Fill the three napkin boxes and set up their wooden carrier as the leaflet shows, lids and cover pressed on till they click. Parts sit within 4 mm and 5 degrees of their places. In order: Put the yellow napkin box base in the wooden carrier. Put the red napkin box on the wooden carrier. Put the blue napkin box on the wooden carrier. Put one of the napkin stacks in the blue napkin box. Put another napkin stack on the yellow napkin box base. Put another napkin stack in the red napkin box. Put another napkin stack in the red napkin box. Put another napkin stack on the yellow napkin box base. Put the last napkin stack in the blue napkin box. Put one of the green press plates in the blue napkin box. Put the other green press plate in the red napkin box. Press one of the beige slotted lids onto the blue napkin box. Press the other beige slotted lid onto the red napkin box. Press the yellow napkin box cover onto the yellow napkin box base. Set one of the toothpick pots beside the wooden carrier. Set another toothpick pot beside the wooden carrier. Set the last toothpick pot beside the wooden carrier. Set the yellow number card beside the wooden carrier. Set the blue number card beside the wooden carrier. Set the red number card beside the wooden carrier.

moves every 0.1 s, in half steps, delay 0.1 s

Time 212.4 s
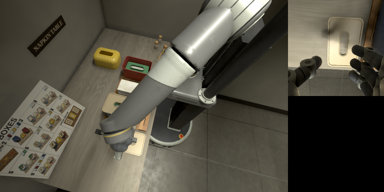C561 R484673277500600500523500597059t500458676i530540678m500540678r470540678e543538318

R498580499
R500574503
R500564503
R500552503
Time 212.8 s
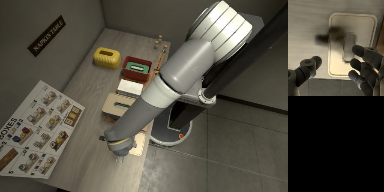C561 R484690276500600499523501597059t500458676i530540678m500540678r470540678e538547311

R500542503
R500532503
R500522500
R502510501
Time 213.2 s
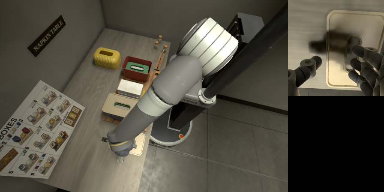C561 R484699276500600499523501597059t500458676i530540678m500540678r470540678e535551308

R502502501
hold
hold
R500502500
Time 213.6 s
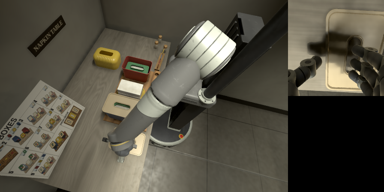C561 R484699276500600499523501597059t500458676i530540678m500540678r470540678e535551308

R500504500
R500506500
R500506500
R500508500
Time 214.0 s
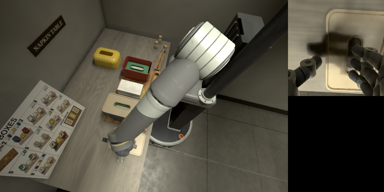C561 R484700276500600499523501597059t500458676i530540678m500540678r470540678e534552308

R500508500
R500508500
R500508500
R500508500
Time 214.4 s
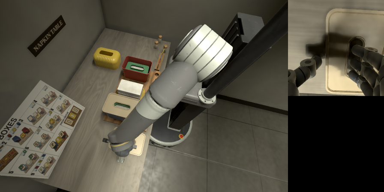C561 R484702276500600499523501597059t500458676i530540678m500540678r470540678e534553307

R499508502
R500508503
R500508500
R500508500
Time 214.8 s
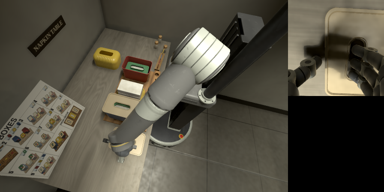C561 R484704276500600499523501597059t500458676i530540678m500540678r470540678e533554306

R499508502
R500500500
Rt500499500
hold
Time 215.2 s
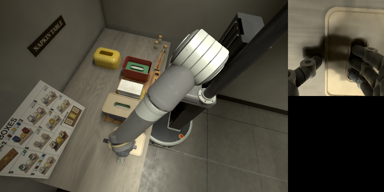C561 R484705276500600499523501597059t500458676i530540678m500540678r470540678e533554306

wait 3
Rt500501500i500499500
R499500502t500505500i500495500m500496500r500495500
hold
Rt500505500i500495500m500496500
Rt500505500i500495500m500496500r500495500
R502500501t500505500i500495500m500496500
